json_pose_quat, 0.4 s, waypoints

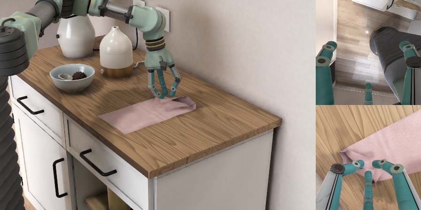R 440 -548 56, -5 -21 -98, 18 96 -21, 21, tips 0 -19 146, 16 9 146, -16 9 146. L 331 148 298, 0 0 -100, 0 -100 0, 142, tips 0 82 147, 71 -41 147, -71 -41 147. Camera -1073 -762 757, 89 14 -44, 15 -99 0
{"right": {"position": [0.440, -0.548, 0.056], "rotation": [0.014, -0.092, -0.990, 0.106], "gripper": 0.021, "thumb": [0.000, -0.019, 0.146], "index": [0.016, 0.009, 0.146], "middle": [-0.016, 0.009, 0.146]}, "left": {"position": [0.331, 0.148, 0.298], "rotation": [0.000, 1.000, 0.000, -0.001], "gripper": 0.142, "thumb": [0.000, 0.082, 0.147], "index": [0.071, -0.041, 0.147], "middle": [-0.071, -0.041, 0.147]}}

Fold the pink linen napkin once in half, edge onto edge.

{"right": {"position": [0.444, -0.544, 0.057], "rotation": [0.012, -0.100, -0.989, 0.104], "gripper": 0.022, "index": [0.016, 0.010, 0.146], "middle": [-0.017, 0.009, 0.146]}, "left": {"rotation": [0.000, 1.000, 0.000, 0.000]}}
